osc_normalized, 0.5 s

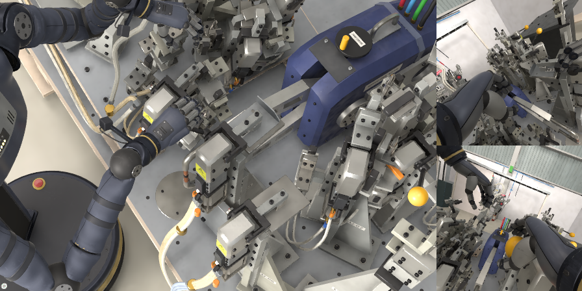R 486 169 758, 14 65 -75, 59 55 59, 70, tips 15 3 124, 21 88 125, 4 89 125, -12 89 121, -27 89 109. L 465 341 804, 31 -5 -95, -94 -16 -30, 36, tips 15 -21 124, 21 -72 125, 4 -73 125, -13 -73 121, -28 -75 110. Camera 694 -549 2157, -6 42 -91, 98 19 2

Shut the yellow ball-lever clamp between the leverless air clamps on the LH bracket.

[-0.072, -0.112, -0.072, 0.000, 0.001, 0.007, -0.11, -0.001, 0.007, 0.000, 0.000, 0.000, 0.000, 0.000, 0.000, 0.000, 0.000, 0.000, 0.000, 0.000, 0.000, 0.000, -0.001, 0.007, -0.001, 0.000, 0.000, 0.000, 0.24, 0.000, 0.000, 0.000, 0.000, 0.000, 0.000, 0.000, 0.000, 0.000, 0.000, 0.000, 0.000, 0.000, 0.000, 0.000]
